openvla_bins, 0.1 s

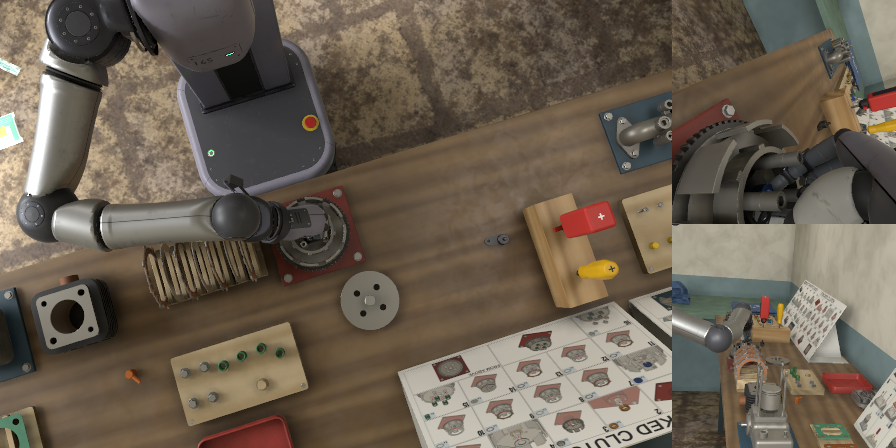R -43 13 1049, 8 35 93, 96 -29 3, 7, tips 13 26 104, 13 54 105, 6 37 58, -8 34 52. Base. Camera 1122, 0 -11 -99

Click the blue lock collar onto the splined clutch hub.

128 128 128 128 128 128 0 128 128 128 128 127 128 128 128 128 128 128 127 128 128 128
